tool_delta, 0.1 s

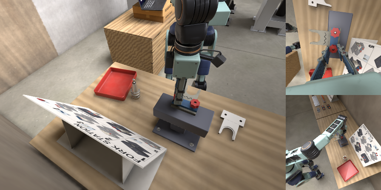R 96 398 331, -1 100 0, -15 0 -99, 30. Camera 579, -5 76 65, 100 7 0

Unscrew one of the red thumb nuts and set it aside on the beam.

R500500500500500477492
